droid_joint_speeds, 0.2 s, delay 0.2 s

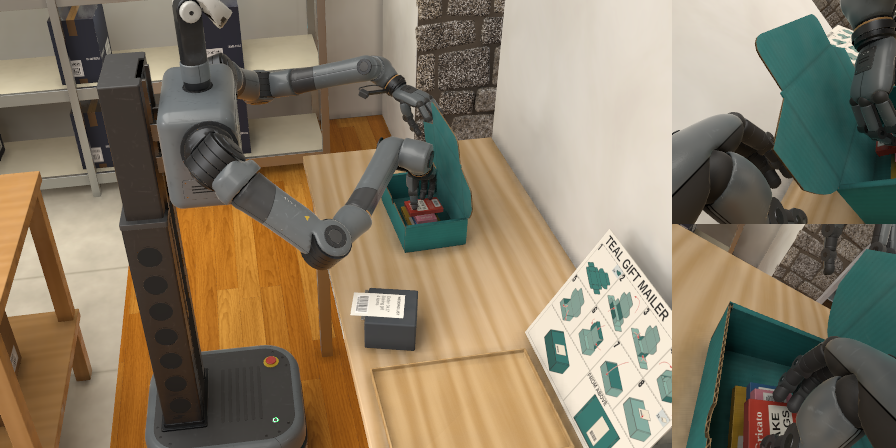R joints 44 28 -46 97 58 -67 -8, 571 35 867, -1 1 -100, 41 91 0, 32, tips 16 22 124, 26 70 124, 6 70 125, -15 70 121. L joints 20 55 -11 105 89 -49 -30, 629 228 963, 30 -34 -89, -58 67 -46, 30, tips 17 -23 124, 26 -70 125, 6 -70 125, -15 -70 121. Torso joints 629. Base. Camera 182 -1681 2021, 8 81 -57, 99 -12 -3

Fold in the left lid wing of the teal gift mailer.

[0.00, 0.00, 0.00, -0.01, 0.01, 0.00, -0.01, 0.82, 0.002, 0.005, 0.000, 0.000, 0.000, 0.000, 0.000, 0.000, 0.000, 0.000, 0.000, 0.000, -0.32, -0.20, -0.25, 0.64, -1.90, 0.03, 1.73, 0.68, 0.000, 0.000, 0.000, 0.000, -0.003, -0.005, 0.000, 0.000, 0.000, 0.000, 0.000, 0.000, 0.000, 0.000, 0.000, 0.00]
